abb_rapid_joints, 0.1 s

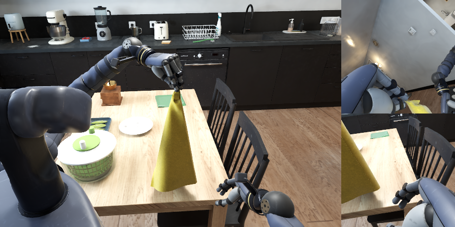R joints 48 61 -50 116 -89 49 -145, 480 -127 886, -24 62 -75, 93 36 0, 34, tips 15 22 124, 24 72 125, 6 71 125, -10 40 67, -21 39 60. L joints 98 45 -60 89 142 -63 -46, 492 67 1215, 11 -63 -77, 11 77 -62, 0, tips 14 -41 125, 24 -49 125, 5 -47 126, -10 -43 56, -22 -41 51. Torso joints 576. Camera -8 -354 1488, 65 58 -49, 66 -75 -1
T_ROB_R: MoveAbsJ [48.4,60.8,-49.5,115.9,-89.2,49.2,-144.9], vmax, fine, tool0;
T_ROB_R: g_MoveTo 34.4;
T_ROB_R: Set_thumb [15.2,22.1,124.2];
T_ROB_R: Set_index [23.6,71.6,125.3];
T_ROB_R: Set_middle [5.9,71.3,124.8];
T_ROB_R: Set_ring [-9.9,39.9,66.5];
T_ROB_R: Set_little [-21.5,39.1,59.9];
T_ROB_L: MoveAbsJ [97.9,44.5,-60.0,88.9,142.0,-62.5,-46.1], vmax, fine, tool0;
T_ROB_L: g_MoveTo 0.0;
T_ROB_L: Set_thumb [13.6,-41.0,125.1];
T_ROB_L: Set_index [24.3,-49.4,125.5];
T_ROB_L: Set_middle [5.4,-47.1,125.6];
T_ROB_L: Set_ring [-10.0,-43.0,56.0];
T_ROB_L: Set_little [-21.7,-41.4,51.0];
Set_torso [575.7];

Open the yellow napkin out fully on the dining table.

T_ROB_R: MoveAbsJ [48.1,60.6,-49.6,115.7,-88.8,49.1,-145.8], vmax, fine, tool0;
T_ROB_R: g_MoveTo 34.6;
T_ROB_R: Set_thumb [15.3,21.7,124.2];
T_ROB_R: Set_index [23.6,71.8,125.2];
T_ROB_R: Set_middle [6.0,70.7,124.9];
T_ROB_R: Set_ring [-9.9,40.0,66.6];
T_ROB_R: Set_little [-21.3,39.1,60.0];
T_ROB_L: MoveAbsJ [97.1,44.8,-60.0,90.7,141.6,-61.5,-45.9], vmax, fine, tool0;
T_ROB_L: Set_thumb [16.3,-58.0,118.9];
T_ROB_L: Set_index [21.5,-41.4,122.7];
T_ROB_L: Set_middle [5.1,-40.0,121.8];
T_ROB_L: Set_ring [-10.3,-42.6,56.2];
T_ROB_L: Set_little [-21.0,-40.7,51.6];
